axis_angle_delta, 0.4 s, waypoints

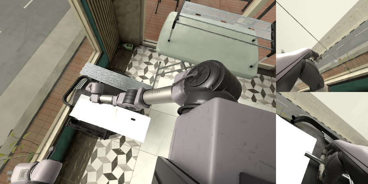R 626 -262 577, 0 0 -100, 98 -22 0, 2, tips 15 33 108, 22 56 109, 5 45 65, -12 41 58, -27 39 52. L 621 236 816, 32 27 -91, -87 -30 -39, 96, tips 15 12 123, 26 -105 124, 5 -106 125, -16 -106 122, -40 -102 103. Camera 177 -53 1464, 11 -35 -93, -95 -30 0

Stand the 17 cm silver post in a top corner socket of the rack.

right position: 0.1 0.3 2.7; gripper: 0.0; thumb: 0.1 0.3 -0.1; index: 0.0 -0.3 -0.1; middle: 0.0 0.0 0.0; ring: 0.0 0.0 0.0; little: 0.0 0.0 0.0
left position: 0.0 0.0 0.0
